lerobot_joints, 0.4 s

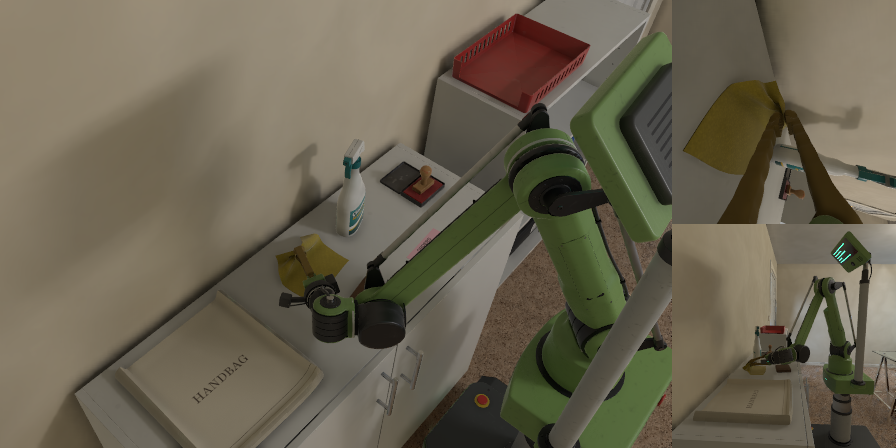R joints -45 29 147 -72 78 164, 667 294 57, 81 -50 -31, 37 2 93, 1. Torso joints 169. Camera -21 1006 1258, 43 -52 -74, -75 -66 4
{"j1.pos": -45.5, "j2.pos": 29.2, "j3.pos": 147.4, "j4.pos": -72.1, "j5.pos": 77.8, "j6.pos": 164.0, "grip.pos": 2, "t1.pos": 168.5}

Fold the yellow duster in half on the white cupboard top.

{"j1.pos": -45.5, "j2.pos": 29.3, "j3.pos": 147.3, "j4.pos": -72.1, "j5.pos": 77.9, "j6.pos": 163.9, "grip.pos": 0, "t1.pos": 168.5}
